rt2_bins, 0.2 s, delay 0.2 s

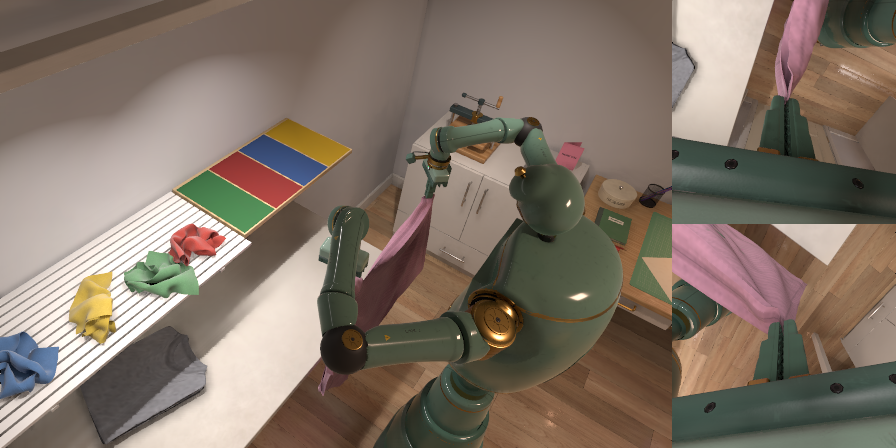R 390 -244 1316, 0 -1 -100, 73 -69 1, 2. L 375 258 1355, 0 0 -100, -98 -20 0, 2. Base. Camera -10 904 2302, 39 -60 -70, -79 -60 8

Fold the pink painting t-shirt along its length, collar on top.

0 128 128 113 128 128 128 251 128 128 113 128 128 128 251 128 128 128
